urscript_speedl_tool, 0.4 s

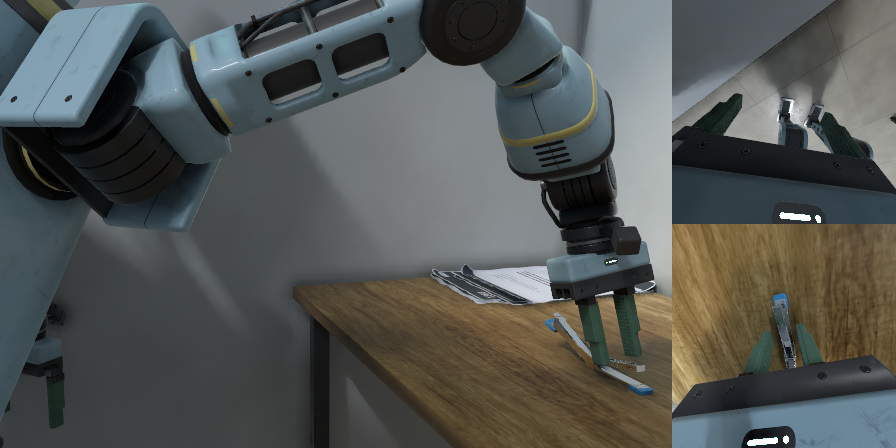R 332 270 822, 20 97 -15, -94 14 -32, 34. L -485 459 1087, 0 100 0, 89 0 -46, 110. Camera 1055, 0 14 99, 100 0 0

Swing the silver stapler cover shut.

speedl(in_tool([-0.051, -0.013, -0.069, -0.14, 0.43, -0.03]), a=5) # right
rq_move(175) # right
speedl(in_tool([0.000, 0.000, 0.000, 0.00, 0.00, 0.00]), a=5) # left
rq_move(0) # left
